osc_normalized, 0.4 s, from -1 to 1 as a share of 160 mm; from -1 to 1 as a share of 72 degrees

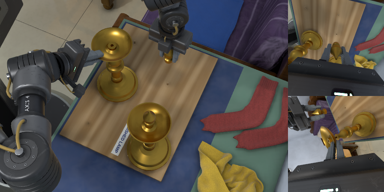R 409 58 1022, 42 70 -58, -28 -51 -82, 6. L 591 149 971, 0 0 -100, 98 -21 0, 31. Camera 710 -479 1983, -13 42 -90, 96 28 -1

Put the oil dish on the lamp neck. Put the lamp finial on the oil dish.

[0.001, -0.002, -0.032, 0.000, 0.000, 0.000, 1.00, 0.000, 0.000, 0.000, 0.000, 0.000, 0.000, 1.00]
